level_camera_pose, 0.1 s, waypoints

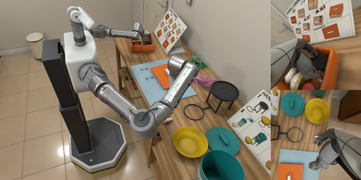R 245 785 789, 17 68 71, -5 73 -68, 68, tips 12 8 134, 26 93 136, 7 93 135, -11 43 71. L 114 995 1576, 4 100 5, -65 7 -75, 56, tips 12 -12 133, 25 -85 136, 6 -84 135, -12 -46 60. Base. Camera 1919, 0 72 69, 100 0 0
R561696447517568571495573432068t500500500i500500500m500500500r500500500 L528749644504600505435507425056t500500500i500500500m500500500r500500500 B500500500

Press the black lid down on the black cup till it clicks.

R561696447517568571495573432069t500499500m500499500 L528747644502600503434503425056m500499500
